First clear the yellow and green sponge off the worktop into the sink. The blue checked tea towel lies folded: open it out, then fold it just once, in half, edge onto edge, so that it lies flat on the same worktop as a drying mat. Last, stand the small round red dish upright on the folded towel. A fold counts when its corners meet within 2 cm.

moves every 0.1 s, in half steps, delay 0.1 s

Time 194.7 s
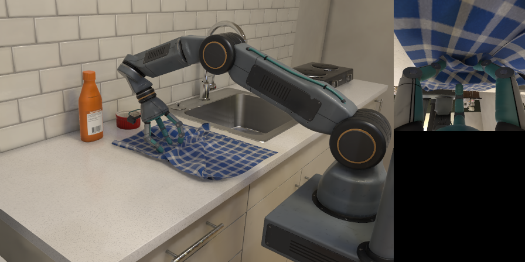C521 R488616527547587482571475566058t500463646i532519646m468519646e524538499

R500502500t500513497i484490495m516491495
R500500500t500511498i487492496m513493496
R499500502t500508499
Rt500505500i496498500m504498500
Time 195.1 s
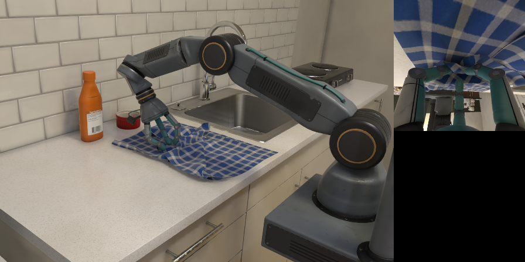C521 R488616527547587482571475566021t500478643i514508641m485509641e523539499

R499500502t500501501i500500502m500500502
R500500500m498501502
R500500500t500497502i505503503m495502503
Rt500494502i508505503m492504503
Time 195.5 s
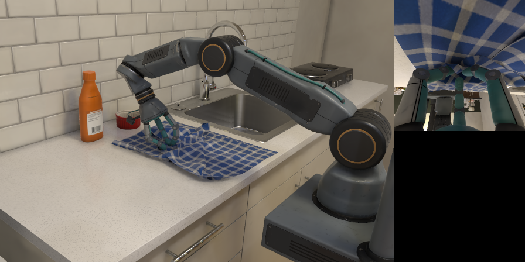C521 R487617527547587482571475566018t500480644i513507643m486508643e523540499

R500498500t500496502i507504503m494504503
R500498500
Ri500500501m501500500
R500500500t500506498i492495497m508495497
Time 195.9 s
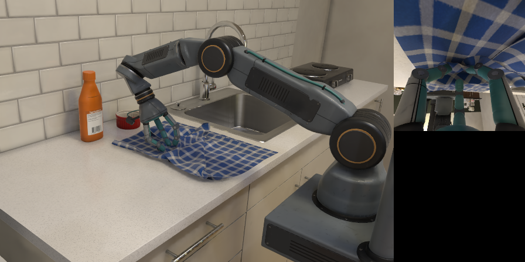C521 R487617527547587482571475566031t500476646i520512646m479512646e523541499

Rt500511496i486492494m514492494
R501498502t500512495i485491492m515491493
Rt500508498i491495496m509494496
Ri496498499m504498499
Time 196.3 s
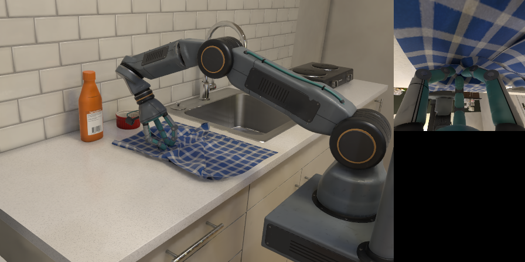C521 R487617528547587482571475566007t500485643i508505641m491505641e523541499

R500498500t500500501i501500502m499501502
Rt500499502i502501503m497502503
Rt500498502i503502503m496502503
Rt500498502i503502503m496502503
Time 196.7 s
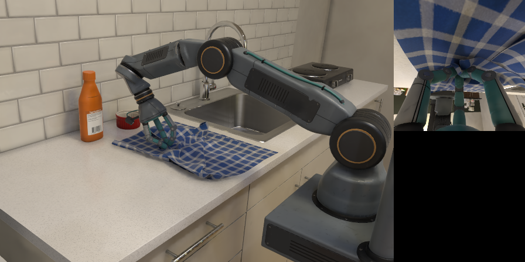C521 R487617528547587483571475566004t500487643i508504642m492504642e522542499

hold
Rt500499501i502501502
Rm499501501
hold
Ri501500500
hold
R502498499
R500498500t500499501i502501501m498501501
R500500500t500501500i499499500m501500500
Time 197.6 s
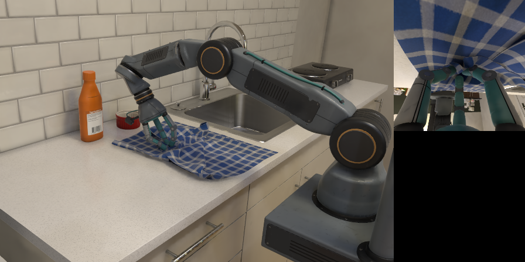C521 R487617528547587482571475566012t500485646i512507646m488507645e522542499

R498500501t500505498i494497497m506497497
Rt500509496i488493494m511493494
R498500501t500511495i486492492m514492492
hold
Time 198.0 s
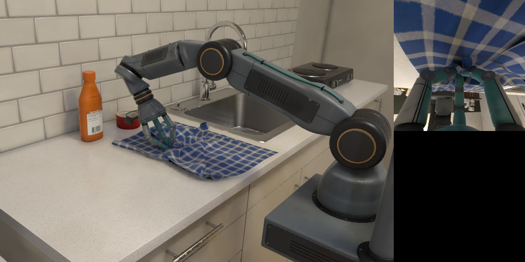C521 R486617528547587482571475566001t500489644i506504643m493503643e522543499

R499500502t500509496i490493494
R501500502
R501500502m509496495
R500500500
